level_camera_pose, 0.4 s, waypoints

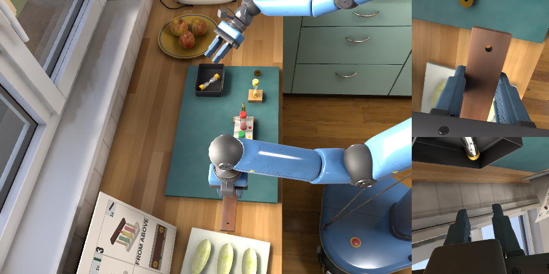R -79 923 903, -67 48 -56, 64 0 -77, 31. L -32 903 377, 0 100 0, 99 0 -11, 37. Camera 1066, -9 85 52, 99 11 0
R480731476433548444564500423031 L492726344500600500599500489037

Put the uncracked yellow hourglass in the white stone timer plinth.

R495729465460581458572500431038 L492726344500600500599500489032
